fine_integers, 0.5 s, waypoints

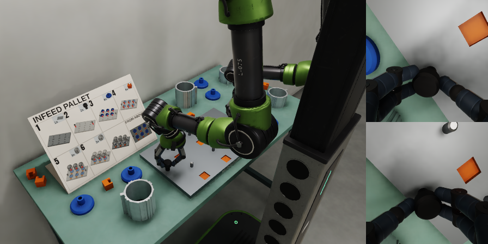R 280 -198 61, 11 15 -98, 55 81 18, 23, tips 0 -22 145, 12 18 147, -12 19 146. L 301 209 61, 13 13 -98, -65 -73 -19, 23, tips 0 22 145, 12 -18 146, -12 -19 146. Base. Camera -265 731 864, 53 -57 -62, -73 -68 0
28042,-19831,6062,9040,29291,2664,2269,0,-2173,14545,1151,1751,14652,-1152,1862,14647,30058,20869,6094,-27729,10599,-1126,2274,0,2156,14526,1152,-1794,14627,-1151,-1862,14603,0,0,0

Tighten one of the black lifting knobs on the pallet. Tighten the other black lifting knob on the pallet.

27955,-19643,6123,24633,16942,1497,768,0,-344,13887,1151,415,14179,-1152,704,14219,29993,21094,6061,-15505,26153,-2381,782,0,317,13870,1152,-659,14253,-1151,-785,14215,6,10,1
